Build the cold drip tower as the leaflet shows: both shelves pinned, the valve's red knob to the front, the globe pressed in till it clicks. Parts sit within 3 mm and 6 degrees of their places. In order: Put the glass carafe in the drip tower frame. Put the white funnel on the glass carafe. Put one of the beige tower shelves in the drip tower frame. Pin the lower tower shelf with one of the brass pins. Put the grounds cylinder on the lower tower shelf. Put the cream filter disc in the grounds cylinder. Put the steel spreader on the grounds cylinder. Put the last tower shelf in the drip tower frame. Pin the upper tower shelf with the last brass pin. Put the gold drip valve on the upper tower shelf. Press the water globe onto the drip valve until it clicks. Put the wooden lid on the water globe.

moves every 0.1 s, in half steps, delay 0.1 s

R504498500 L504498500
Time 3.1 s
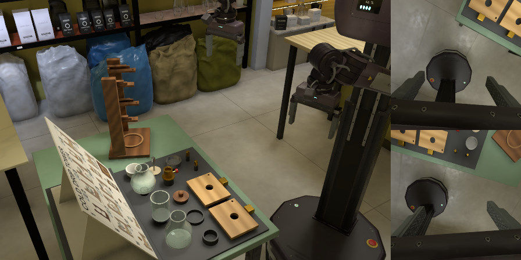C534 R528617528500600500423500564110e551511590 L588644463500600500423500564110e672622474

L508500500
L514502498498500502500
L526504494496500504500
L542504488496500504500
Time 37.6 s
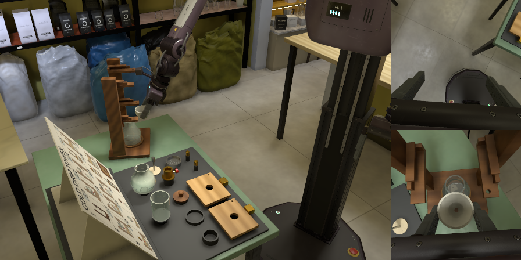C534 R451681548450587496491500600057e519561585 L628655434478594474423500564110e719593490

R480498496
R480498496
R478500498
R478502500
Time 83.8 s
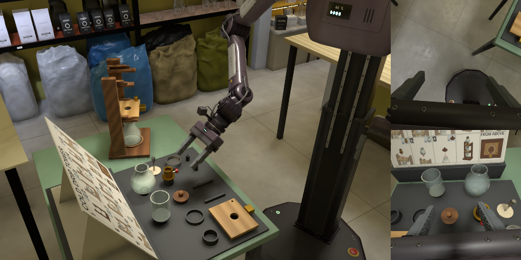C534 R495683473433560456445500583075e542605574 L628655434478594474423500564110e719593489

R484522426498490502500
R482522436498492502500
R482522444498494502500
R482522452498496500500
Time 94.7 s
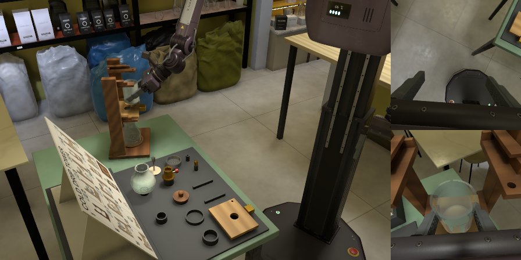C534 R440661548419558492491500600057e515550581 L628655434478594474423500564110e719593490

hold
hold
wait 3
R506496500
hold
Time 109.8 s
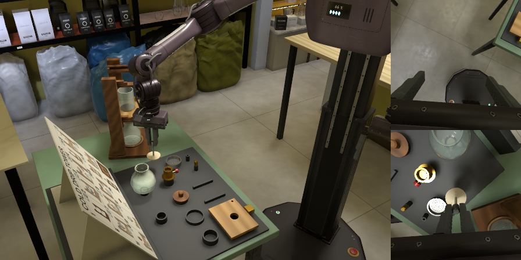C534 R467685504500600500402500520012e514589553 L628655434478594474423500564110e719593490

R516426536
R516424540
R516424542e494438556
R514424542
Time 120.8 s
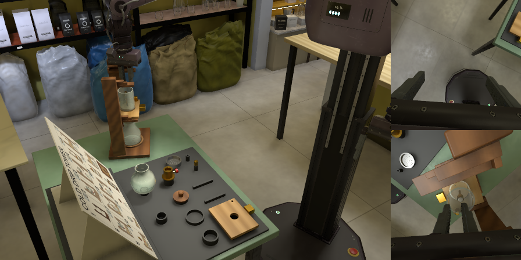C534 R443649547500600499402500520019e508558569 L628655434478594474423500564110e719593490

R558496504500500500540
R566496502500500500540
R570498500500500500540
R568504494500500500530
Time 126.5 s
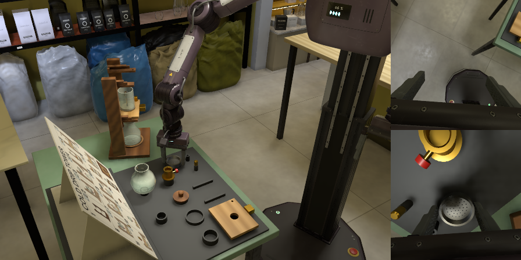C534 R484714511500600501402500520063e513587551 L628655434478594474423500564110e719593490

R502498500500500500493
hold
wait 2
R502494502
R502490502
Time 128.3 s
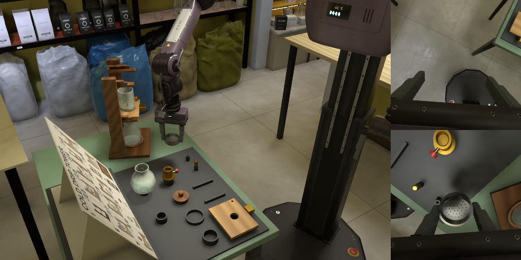C534 R483688516500600501402499520058e510570566 L628655434478594474423500564110e719593490

R492420538
R490422540
R490428542
R490434546
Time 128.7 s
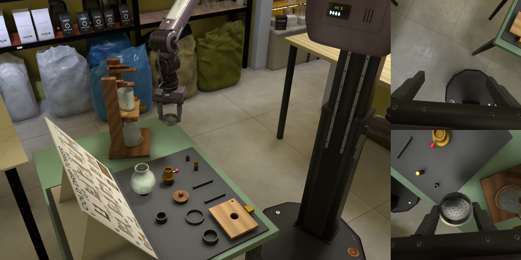C534 R481672525499600500402499520058e512559576 L628655434478594474423500564110e719593490

R484440546
R480448548
R480454550
R480458554
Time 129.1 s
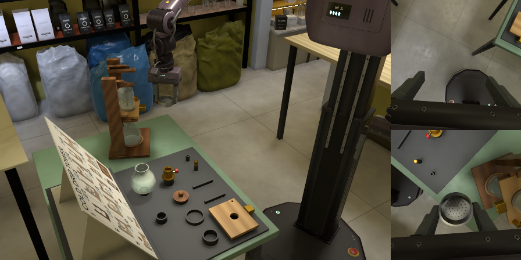C534 R477659535500600500402500520058e516549583 L628655434478594474423500564110e719593490

R476462548
R472468540
R468474532
R464480524
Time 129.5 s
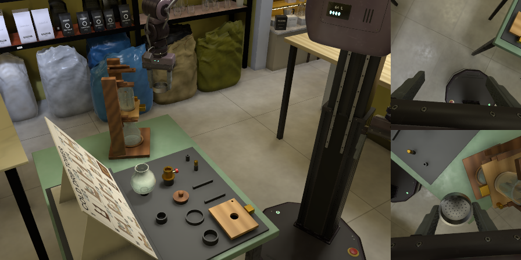C534 R470650546500600500402500520058e520544587 L628655434478594474423500564110e719593490

R460488514
R458496506
R456498500
R454498498
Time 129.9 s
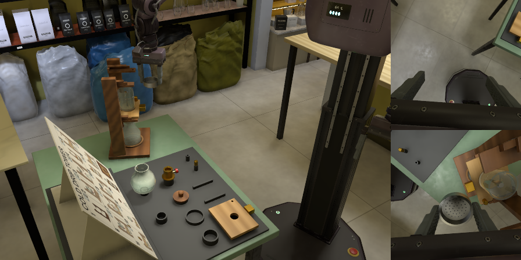C534 R462648549500600500402500520058e518546585 L628655434478594474423500564110e719593490

R456500496
R462500496
R466500496
R468498496
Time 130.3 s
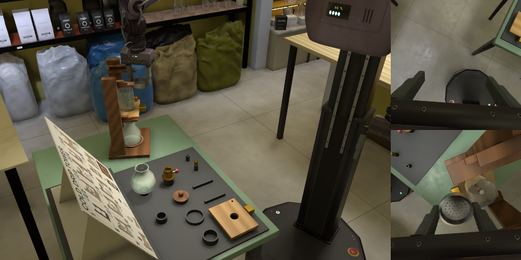C534 R451649548500600500402500520058e513555577 L628655434478594474423500564110e719593490

R472500496e482516468
R472500498
R472500496
R478502498
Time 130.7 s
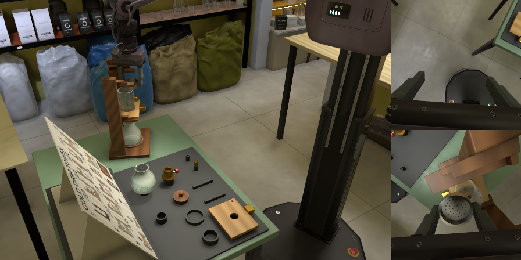C534 R445649547500600500402500520058e510557572 L628655434478594474423500564110e719593490

R484500498
R488498500
R492498502
R496498500
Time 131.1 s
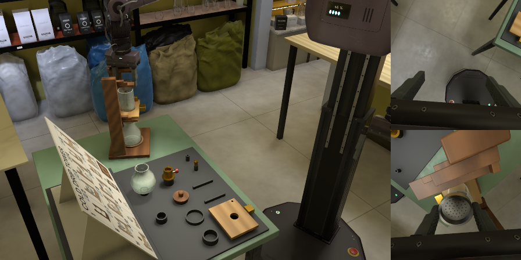C534 R440650547500600501402500520058e508560566 L628655434478594474423500564110e719593490

hold
hold
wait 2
R502498500
R502500500
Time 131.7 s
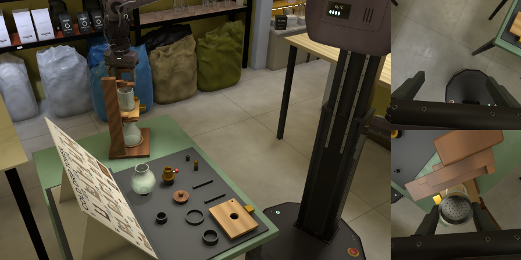C534 R439650546500600501402500520058e507560565 L628655434478594474423500564110e719593490

R504502500
R504504502
R502502502
R502502502
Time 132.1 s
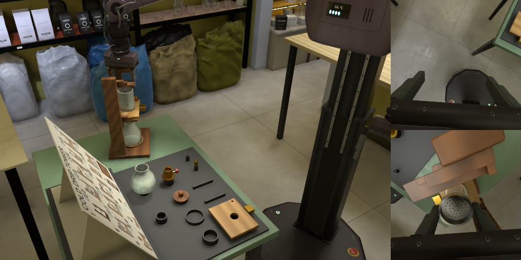C534 R439651547500600501402500520058e507561565 L628655434478594474423500564110e719593490

R502502500
R502504500
R502504500
R504502502
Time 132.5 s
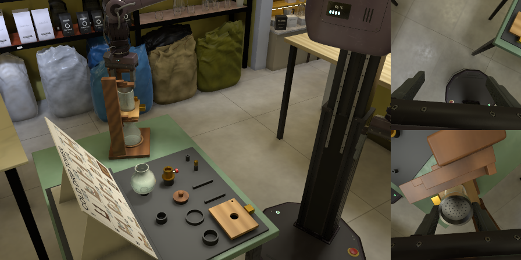C534 R439652547500600501402500520058e507561564 L628655434478594474423500564110e719593490

R504502502
R502502500
R502504500
hold
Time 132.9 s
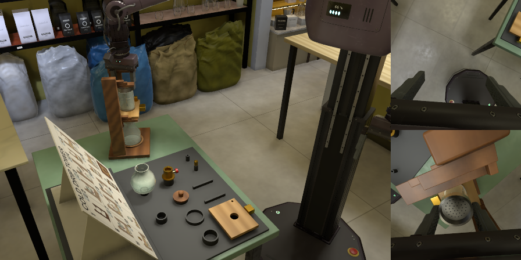C534 R438653547500600501402500520058e507562563 L628655434478594474423500564110e719593490

R504498500
hold
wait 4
R504498502500500500514
R504498502500500500510
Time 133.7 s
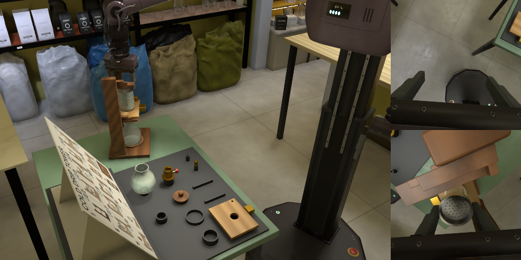C534 R438654547500600501402500520058e507562563 L628655434478594474423500564110e719593490

hold
hold
hold
R504494498
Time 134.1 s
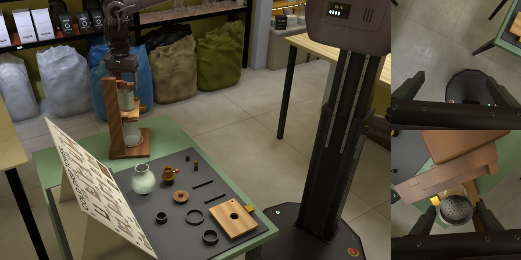C534 R438654547500600501402500520069e507562563 L628655434478594474423500564110e719593490

R504490498
R504484500
R504478502
R502474502
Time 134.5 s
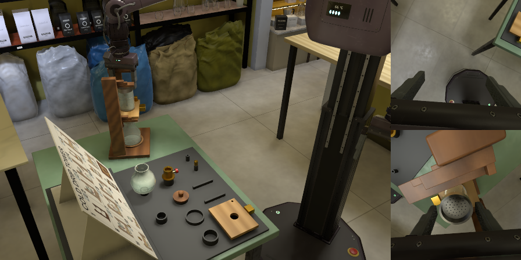C534 R439651547500600501402500520068e507561564 L628655434478594474423500564110e719593490

R502474500
R504480500
R504484500
R504490502
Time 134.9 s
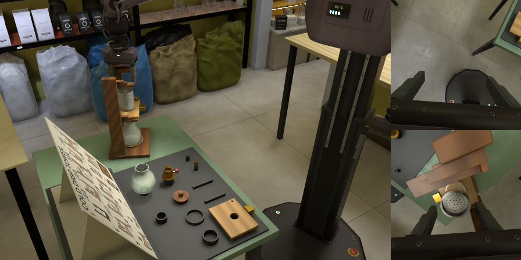C534 R438647547500600501402500520068e507560565 L628655434478594474423500564110e719593490

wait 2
R504498500
hold
R508498500
R514498500500502500500
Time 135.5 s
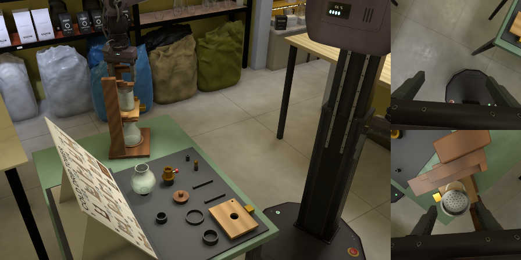C534 R439646547500600501402500520068e507559566 L628655434478594474423500564110e719593490

R522498502498504500500
R532498502498504502493
R544498504498506502500
R554498502496506500500
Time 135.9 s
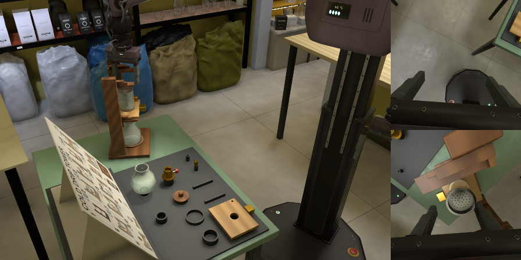C534 R442647547500600500402500522068e509557571 L628655434478594474423500564110e719593490

R564498502496508500504
R574500504496508502493
R576502498494510502500
R574506490494512502500
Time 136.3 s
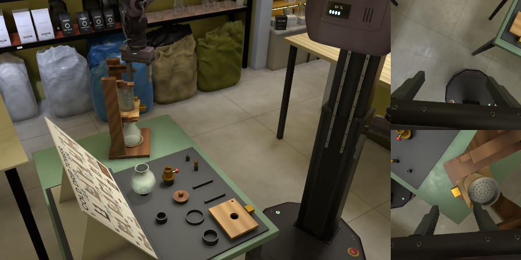C534 R455647548498600498404499528061e516548583 L628655434478594474423500564110e719593490

R572510478492512502493
R572516468490512502493
R568520454490514504495
R562524442488516506500
